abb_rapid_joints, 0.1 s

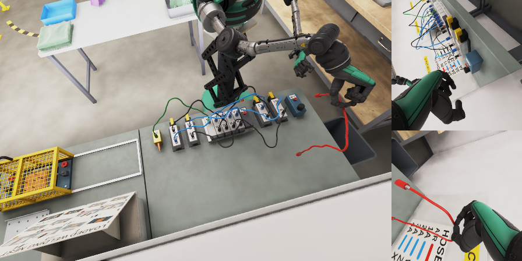R joints 88 27 -40 48 52 -70 -55, 729 -312 480, 48 -42 -77, 65 76 0, 0, tips 17 38 108, 19 53 109, 7 46 62, -10 43 56, -22 42 51. L joints 13 50 -47 108 -41 -2 2, 497 105 131, 97 -7 -25, 7 100 0, 17, tips 17 -24 107, 17 -69 108, 6 -44 74, -10 -40 66, -21 -39 59. Torso joints 371. Base. Camera 705 -821 992, -40 23 -89, 65 75 -9
T_ROB_R: MoveAbsJ [88.4,26.9,-39.7,47.7,51.6,-69.9,-55.3], vmax, fine, tool0;
T_ROB_R: g_MoveTo 0.0;
T_ROB_R: Set_thumb [17.3,38.3,107.6];
T_ROB_R: Set_index [18.9,52.6,108.9];
T_ROB_R: Set_middle [6.8,45.6,62.3];
T_ROB_R: Set_ring [-10.4,43.1,55.6];
T_ROB_R: Set_little [-21.9,41.7,50.5];
T_ROB_L: MoveAbsJ [13.3,49.9,-47.2,108.0,-40.7,-2.2,2.3], vmax, fine, tool0;
T_ROB_L: g_MoveTo 17.1;
T_ROB_L: Set_thumb [16.7,-24.3,106.8];
T_ROB_L: Set_index [16.9,-69.0,107.9];
T_ROB_L: Set_middle [6.5,-43.8,74.1];
T_ROB_L: Set_ring [-10.1,-40.3,65.6];
T_ROB_L: Set_little [-21.2,-39.1,59.5];
Set_torso [370.5];
Set_base [0.0,0.0,0.0];

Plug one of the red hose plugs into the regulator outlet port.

T_ROB_R: MoveAbsJ [89.8,23.2,-39.7,44.3,52.5,-69.2,-57.9], vmax, fine, tool0;
T_ROB_R: Set_thumb [18.4,48.4,101.6];
T_ROB_R: Set_index [20.9,43.5,102.9];
T_ROB_R: Set_middle [6.8,45.7,62.3];
T_ROB_R: Set_ring [-10.7,43.4,55.5];
T_ROB_R: Set_little [-21.4,41.7,50.4];
T_ROB_L: MoveAbsJ [17.2,50.6,-51.5,108.0,-39.4,-3.4,2.8], vmax, fine, tool0;
T_ROB_L: g_MoveTo 17.0;
T_ROB_L: Set_thumb [16.7,-24.3,107.6];
T_ROB_L: Set_index [16.5,-69.0,107.8];
T_ROB_L: Set_middle [6.5,-43.7,73.5];
T_ROB_L: Set_ring [-10.1,-40.2,65.5];
T_ROB_L: Set_little [-21.0,-39.1,59.4];
Set_base [0.1,0.1,0.0];
